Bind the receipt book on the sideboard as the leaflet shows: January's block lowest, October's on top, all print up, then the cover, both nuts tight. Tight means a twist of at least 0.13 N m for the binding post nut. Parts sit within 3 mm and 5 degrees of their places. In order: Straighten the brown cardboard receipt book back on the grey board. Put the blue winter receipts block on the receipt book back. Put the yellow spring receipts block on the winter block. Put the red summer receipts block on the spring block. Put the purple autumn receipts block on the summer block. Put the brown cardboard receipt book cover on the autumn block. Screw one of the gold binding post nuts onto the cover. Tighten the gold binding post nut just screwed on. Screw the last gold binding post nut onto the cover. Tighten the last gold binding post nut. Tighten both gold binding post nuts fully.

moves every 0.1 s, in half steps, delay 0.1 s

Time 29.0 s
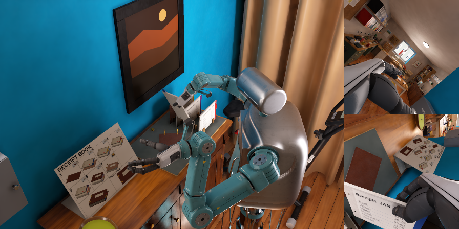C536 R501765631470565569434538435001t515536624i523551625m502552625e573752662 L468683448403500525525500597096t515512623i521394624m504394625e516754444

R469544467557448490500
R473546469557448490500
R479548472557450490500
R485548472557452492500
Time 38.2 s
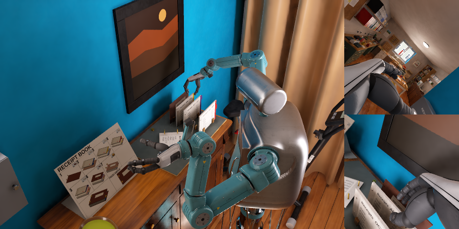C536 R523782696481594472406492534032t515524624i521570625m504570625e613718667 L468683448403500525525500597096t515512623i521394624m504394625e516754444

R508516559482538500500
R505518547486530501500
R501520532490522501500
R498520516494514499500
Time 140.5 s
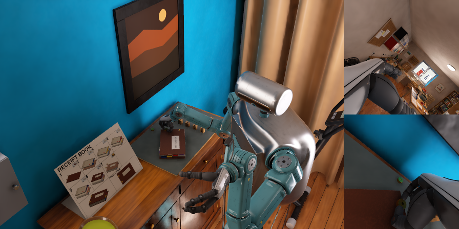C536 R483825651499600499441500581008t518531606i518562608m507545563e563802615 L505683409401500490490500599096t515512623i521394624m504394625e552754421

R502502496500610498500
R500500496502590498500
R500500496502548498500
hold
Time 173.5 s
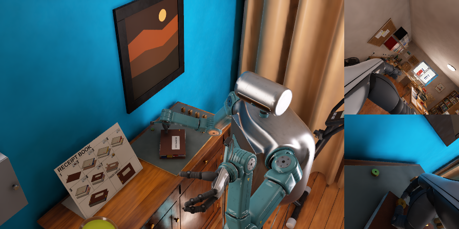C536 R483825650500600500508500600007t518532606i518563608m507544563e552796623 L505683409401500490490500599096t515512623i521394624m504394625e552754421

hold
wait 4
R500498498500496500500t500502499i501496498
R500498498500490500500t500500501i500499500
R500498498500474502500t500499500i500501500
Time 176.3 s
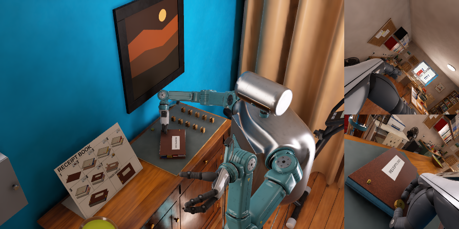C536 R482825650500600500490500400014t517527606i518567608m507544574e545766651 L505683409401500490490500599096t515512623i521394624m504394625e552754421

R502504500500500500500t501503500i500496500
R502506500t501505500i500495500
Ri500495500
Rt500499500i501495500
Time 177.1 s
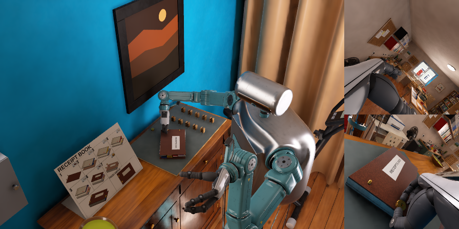C536 R483826650500600500489500401009t518528606i518560608m507544574e546766651 L505683409401500490490500599096t515512623i521394624m504394625e552754421

R500500502500520500500t501516493i502487492
R500500500500536500500m500500497
R500502500500560500500t501516493i503485492m500500497
R500502500500582500500m500500497
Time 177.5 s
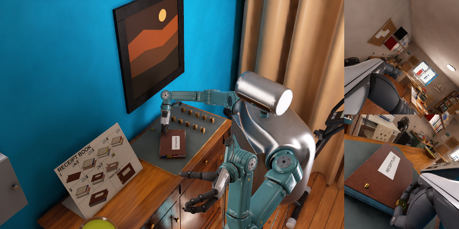C536 R483826650500600500463500407007t518530607i518561608m507544570e554766654 L505683409401500490490500599096t515512623i521394624m504394625e552754421

R502502500500594500500m500500497e596506522
R502502502500600500500
R502504500500604500500t502515492i503484491m500500497e581522498
R504504500500604500500e567558471
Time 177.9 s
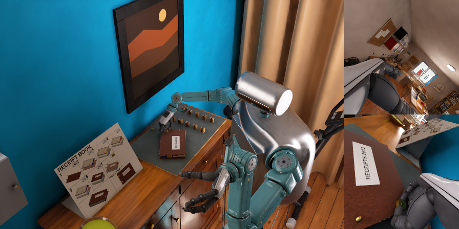C536 R483825650501600500411501454007t517531607i518561608m507544567e573768657 L505683409401500490490500599096t515512623i521394624m504394625e552754421

R504504500500604500500e549576453
R504502498500608500500t503515492m500501497
R504502498500614500500
R504502498500616500500e475578425
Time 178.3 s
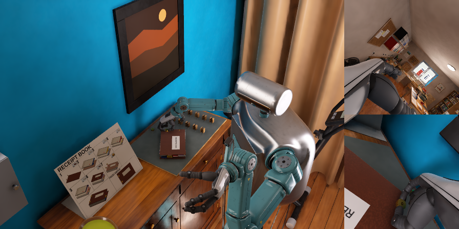C536 R483825651500600499405500530007t517531607i520561608m507545563e579783647 L505683409401500490490500599096t515512623i521394624m504394625e552754421

R502502498502606500500
R502502496502578500500
R502500496500548500500
R502500498500522498500
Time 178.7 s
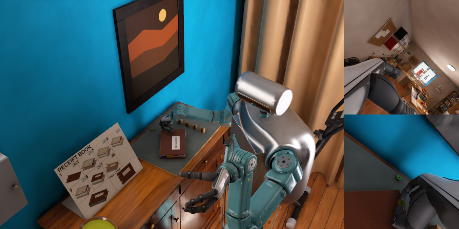C536 R483825651499600500437499578007t517531607i520561609m507545563e572793635 L505683409401500490490500599096t515512623i521394624m504394625e552754421

R500502498500508498500
hold
hold
R502502498500514498500
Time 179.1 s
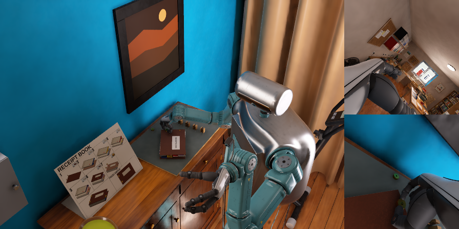C536 R483825651499600500440499580007t517531607i520561609m507545563e570794634 L505683409401500490490500599096t515512623i521394624m504394625e552754421

R502502498500528498500
R502502498498534500500
R500502498498530500500
R500502498500518500500
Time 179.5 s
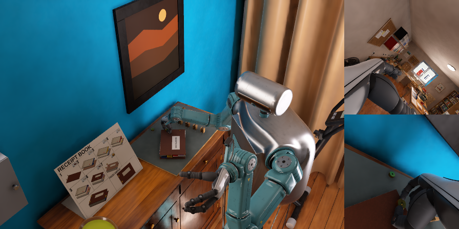C536 R484825651499600500458500591007t517531607i520561609m507545563e566796630 L505683409401500490490500599096t515512623i521394624m504394625e552754421

R500500498500508498500
hold
hold
R502502498500530500500t504515492
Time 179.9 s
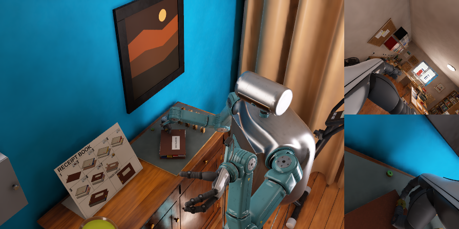C536 R484825651500600500461500592007t517531607i520561609m507545563e565796630 L505683409401500490490500599096t515512623i521394624m504394625e552754421

R502502498500558500500e451508469
R500502496500566500500
R500502496500560500500
R500500496498538500500
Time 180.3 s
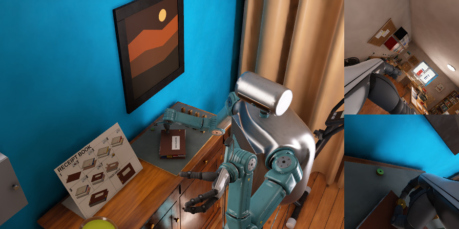C536 R484825650500600500502500600007t518531607i520561609m507545563e554797623 L505683409401500490490500599096t515512623i521394624m504394625e552754421

hold
hold
R500500498500498500500t503511495i501486492
R500498498500496500500t501504498i500495498
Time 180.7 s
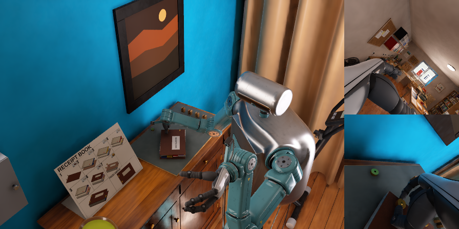C536 R484825650500600500508500600007t518531607i521561609m507545563e553797622 L505683409401500490490500599096t515512623i521394624m504394625e552754421

R500498498500494500500t500499500i499500500
R498498498500490500500t499498500i499502500
R498500500500488500500t499497500i499502500
R500500500500486500500t499497500i500502500
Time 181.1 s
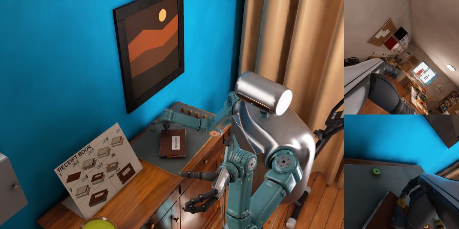C536 R484825650500600500502500600010t518530607i521564609m507545563e554797622 L505683409401500490490500599096t515512623i521394624m504394625e552754421

R500500500500482500500t499496500i499505499m500500502
R500500500500472500500t499498500i498505499m500499506
R500498502500448500500i498503499m500498507
R500496504500424500500i498500499m500499507e565484553
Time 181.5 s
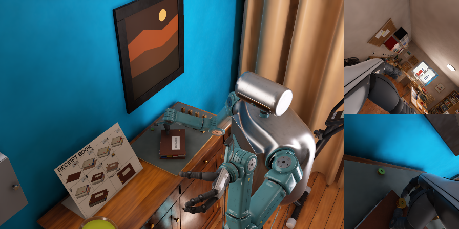C536 R484825650500600500478500598015t517526607i519569608m507544568e560797626 L505683409401500490490500599096t515512623i521394624m504394625e552754421

R500498502498414500500m500500506
R500500502498412500500
R498500500498410502500
R498498500500416502500
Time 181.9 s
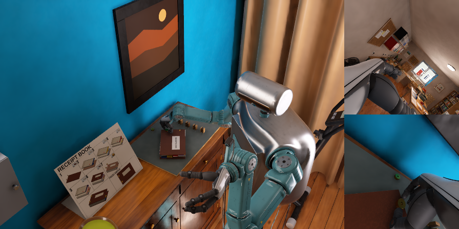C536 R483825650501600500424501565014t517526607i518568607m507544573e574791638 L505683409401500490490500599096t515512623i521394624m504394625e552754421

R500498502500446502500
Rm499500501
R498500500
hold
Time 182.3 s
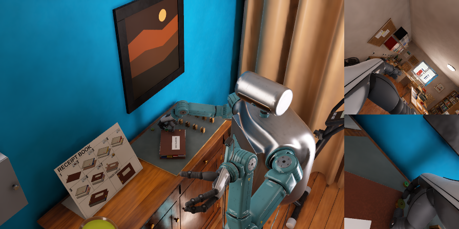C536 R483825651500600500411500545014t517527607i518568607m506544574e577787643 L505683409401500490490500599096t515512623i521394624m504394625e552754421

Rt501502500i500497500
R502504502t500505500i500495500
R502506504
Rt500503500i500495500
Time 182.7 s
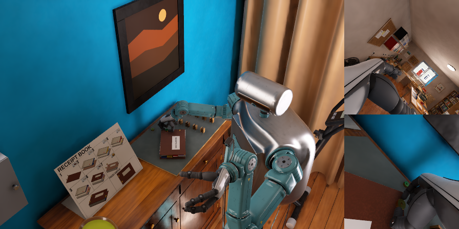C536 R483825651500600500411500545009t517530607i518564608m506544574e578787643 L505683409401500490490500599096t515512623i521394624m504394625e552754421

Rt500497499i501495500
Rt500497499i500499500
Rt501504497i501495497m500500499
R500500500500504500500t501511496i502491494m501500497
R500500500500510500500t501509497i501492496
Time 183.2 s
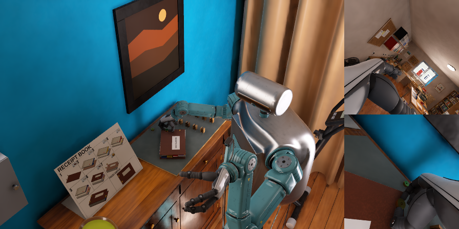C536 R483826651500600500411500546008t517530605i518562607m506543574e577787642 L505683409401500490490500599096t515512623i521394624m504394625e552754421

R500500498500534500500i501492497m500500497
R500500500500558500500m500500497e469528467
R500500498500560500500t502509496i502490495m500500497
R498500498500546500500t502510495i502489494m500500497
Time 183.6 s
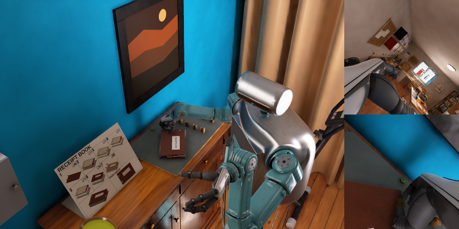C536 R484825651500600500428500569007t516531606i518561608m506544570e573792637 L505683409401500490490500599096t515512623i521394624m504394625e552754421

R498500498500526500500t503512494i503487493m500500497
Rt504513493i503486492m500500497
Rt504514493i503485492m500500497
Rm500500497
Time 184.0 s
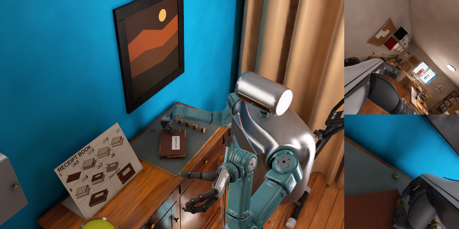C536 R484825651500600500440500580006t516532606i520562608m506544566e571794635 L505683409401500490490500599096t515512623i521394624m504394625e552754421

R496502498500502500500m500501498
R498502498500514500500
R498502498500526498500
R498502498500532498500
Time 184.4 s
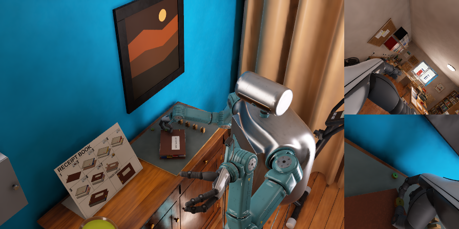C536 R484825651499600500446500584006t516532606i526561608m506544564e568795632 L505683409401500490490500599096t515512623i521394624m504394625e552754421

R498502500500528500500
R498502500500518500500t506513493i495485490m500501499
hold
hold
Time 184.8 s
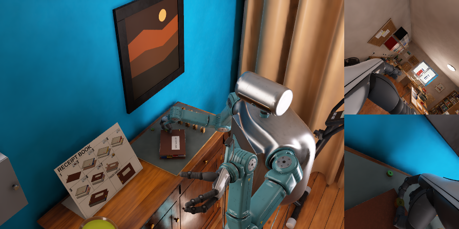C536 R484825651500600500461500592005t514533606i525561608m506545563e565796630 L505683409401500490490500599096t515512623i521394624m504394625e552754421

hold
R498502502500496500500t504507497i497490494
R498500502500494500500t499500500i500499500
R498500502500490500500t500499500i501501500
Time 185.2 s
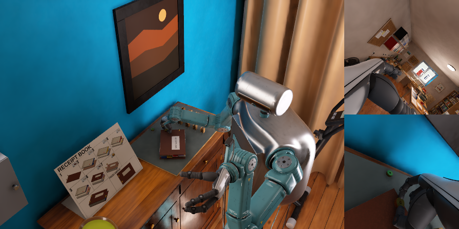C536 R484825651500600500459500591006t515532606i524561608m506545563e565796630 L505683409401500490490500599096t515512623i521394624m504394625e552754421

R498500502500488500500t500498500i501502500
R500500502500486500500t500497501i501503500
R500500502500482500500t500496501i500503500m500500501
R500500500500474500500t502495500i498504500m500499505e522486524
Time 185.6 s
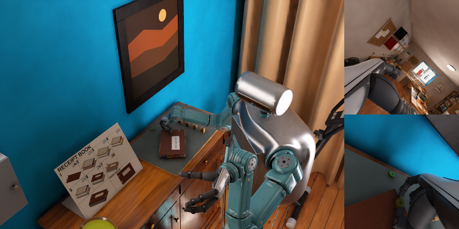C536 R484825651500600500451500587010t514530607i525564609m506545563e568795632 L505683409401500490490500599096t515512623i521394624m504394625e552754421

R500500500500462500500i495503499m500498507
R500500502500432500500t502499499i494502499m500498507
R498498502500410500500m500499506
R498496500500436500500t501501500m500500505
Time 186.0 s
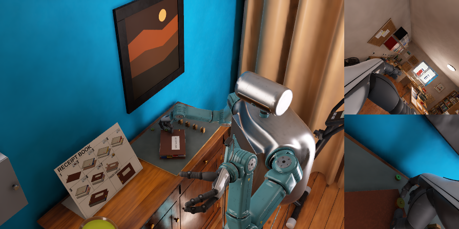C536 R483825651500600500421500562014t516526607i520567608m506543570e576788641 L505683409401500490490500599096t515512623i521394624m504394625e552754421

Ri498500500
R500500500498496502500
hold
R502500500500500500500
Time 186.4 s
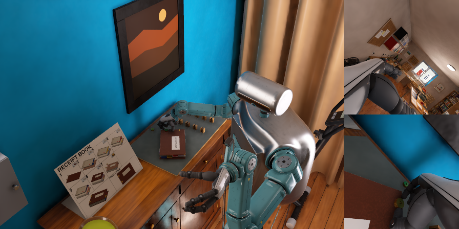C536 R483825651500600500411500545014t517526607i518567608m506543574e578787643 L505683409401500490490500599096t515512623i521394624m504394625e552754421

R500500500t501503500i500497500
R496502500t501505500i500495500
R494506497
Ri500495500
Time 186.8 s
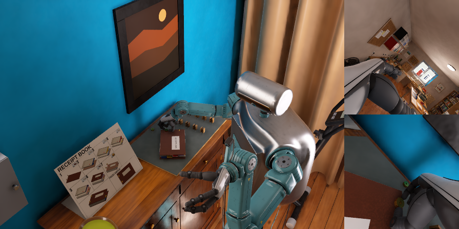C536 R483825651500600500411500545009t517529607i518564608m506543574e577787643 L505683409401500490490500599096t515512623i521394624m504394625e552754421

Rt500497500i501495500
Rt500500498i500497498
R500502500500502500500t501507496i502492495m500500497
R502502498500504500500t501514494i502489493
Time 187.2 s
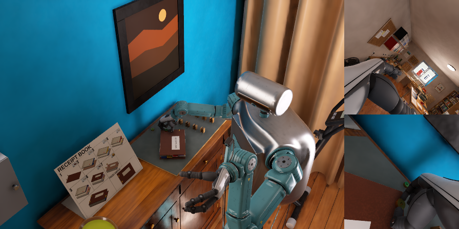C536 R483826651500600500411500546008t517529606i518561607m506543574e577787643 L505683409401500490490500599096t515512623i521394624m504394625e552754421

R502500498500510500500t501509496i501493496m500500497
R502500498500534500500t501507497m500500497
R502500500500558500500t502508497i502491496m500500497
R500500500500560500500t502509496i502489495m500500497
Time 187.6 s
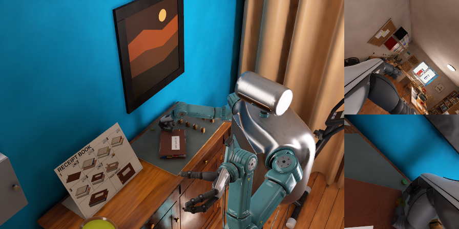C536 R483826651500600500424500565007t517531606i518562607m507544569e574791639 L505683409401500490490500599096t515512623i521394624m504394625e552754421

R498500498500546500500t502510495i502488494m500500497
R498500498500526500500t503512494i502487493m500500497
Rm500500497
Rm500500497
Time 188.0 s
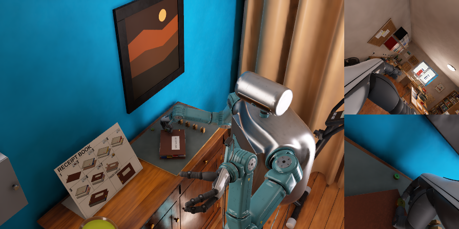C536 R483826651499600500440500580006t515531606i518562607m507544566e570794634 L505683409401500490490500599096t515512623i521394624m504394625e552754421

hold
R498500500500502498500
R498500498500514498500m500501499
R498500498500528500500
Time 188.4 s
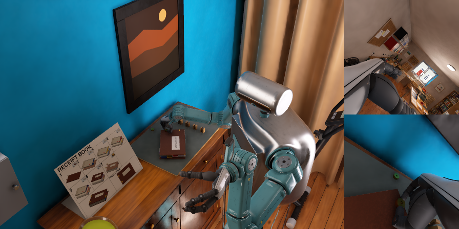C536 R483826651500600500443500582006t515531606i518562607m507544564e569794634 L505683409401500490490500599096t515512623i521394624m504394625e552754421

R498500498500534500500
R498500498500530500500
R498500500500518500500
R498500500500508500500
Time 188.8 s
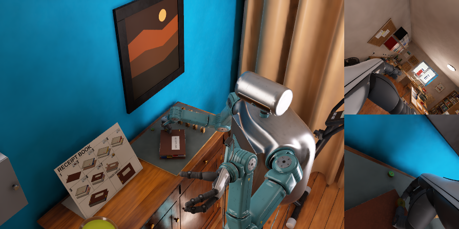C536 R483826651500600500459500591007t515532606i518562607m507545563e565796630 L505683409401500490490500599096t515512623i521394624m504394625e552754421

Rt505512493
hold
R498500500500502500500
R498500500500516500500e486500497
